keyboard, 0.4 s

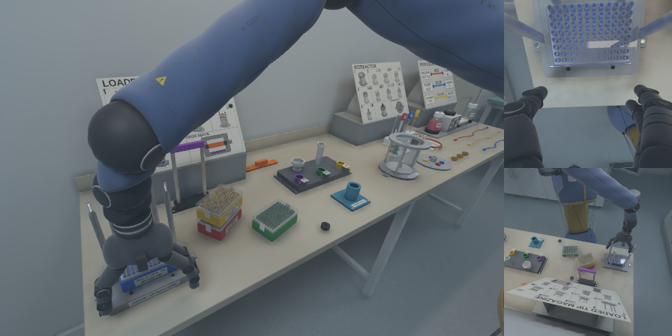R -185 477 311, -1 100 2, 90 0 44, 148, tips 0 -84 177, 15 91 178, -15 82 178. Base. Camera 542, 2 50 86, 100 -4 0

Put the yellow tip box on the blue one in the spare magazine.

> d37 r31 q5 x2 thumb 0 1 0 index 0 -6 0
